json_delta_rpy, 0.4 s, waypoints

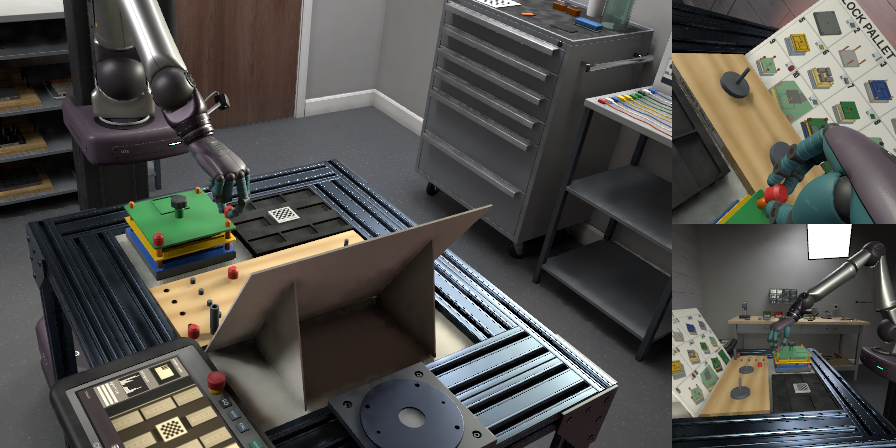R 585 30 959, 13 -3 -99, 89 44 10, 11, tips 14 33 125, 24 57 126, 7 59 125, -10 43 56, -22 42 51. Base. Camera 1597 -443 1643, -69 49 -53, 53 84 9

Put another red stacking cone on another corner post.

{"arm": {"position": {"x": -0.3, "y": 0.0, "z": -3.7}, "rotation": {"roll": -0.1, "pitch": 0.1, "yaw": -0.2}, "grip": 0.00, "thumb": {"thumb_x": 1.8, "thumb_y": 12.3, "thumb_z": -3.3}, "index": {"index_x": -2.0, "index_y": -7.9, "index_z": -2.8}, "middle": {"middle_x": -0.3, "middle_y": -4.3, "middle_z": -1.8}, "ring": {"ring_x": -0.4, "ring_y": -0.5, "ring_z": -0.4}, "little": {"little_x": 0.6, "little_y": -0.9, "little_z": 0.4}}}
